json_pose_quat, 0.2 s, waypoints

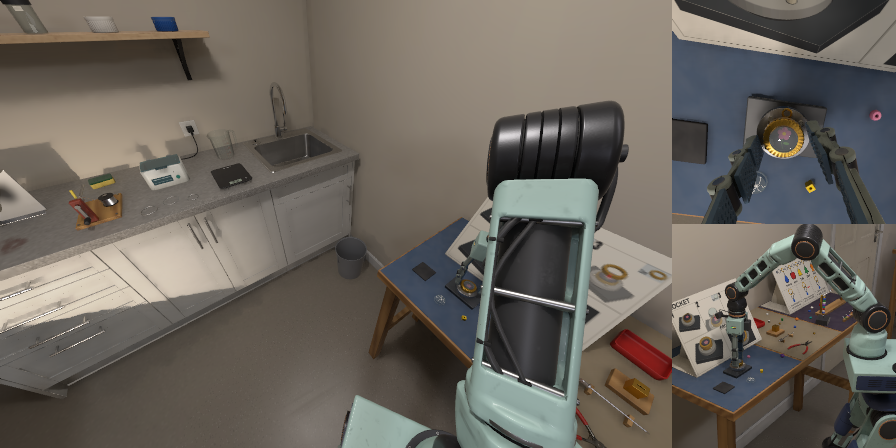R 516 -87 61, 0 0 -100, -18 -98 0, 53. Base. Camera -2 165 666, 69 27 -67, 36 -93 0
{"arm": {"position": [0.516, -0.087, 0.061], "rotation": [0.000, -0.996, 0.091, -0.002], "gripper": 0.053}, "base": [0.000, 0.000, 0.000]}

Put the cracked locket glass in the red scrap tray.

{"arm": {"position": [0.516, -0.087, 0.063], "rotation": [0.000, -0.996, 0.088, 0.000]}}
